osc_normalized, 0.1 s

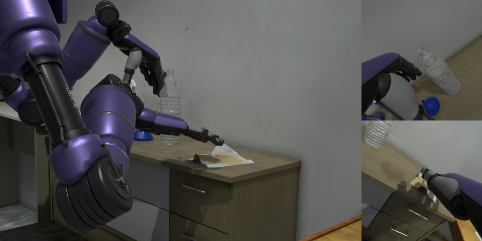R 567 -306 749, 25 -3 -97, 96 -13 26, 51, tips 97 182 130, 46 250 172, 8 269 178, -30 254 171, -70 215 149. L 759 84 952, 0 0 -100, -100 0 0, 168, tips 26 18 216, 37 -182 218, 7 -183 219, -22 -184 213, -49 -181 180. Camera -409 -1448 1123, 66 74 -14, 75 -66 2

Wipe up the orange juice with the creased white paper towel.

[0.000, 0.021, -0.085, -0.002, -0.029, -0.028, 0.39, 0.000, 0.000, 0.000, 0.000, 0.000, 0.000, 0.000, 0.000, 0.000, 0.000, 0.000, 0.000, 0.000, 0.000, 0.000, 0.000, 0.000, 0.000, 0.000, 0.000, 0.000, -1.00, 0.000, 0.000, 0.000, 0.000, 0.000, 0.000, 0.000, 0.000, 0.000, 0.000, 0.000, 0.000, 0.000, 0.000, 0.000]
